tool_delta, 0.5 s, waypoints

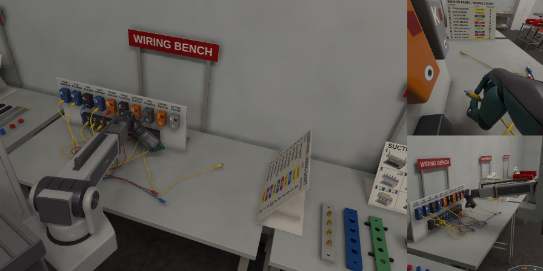R -168 979 1251, 29 84 47, 73 12 -67, 0, tips 18 36 104, 19 59 104, 7 33 78, -9 30 71, -18 31 62. Base. Camera 1047, 4 58 81, 100 -6 0

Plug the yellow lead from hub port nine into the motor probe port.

R519521449503487483500t500504498i501495497m500499494r501500494l501500496 B500500500
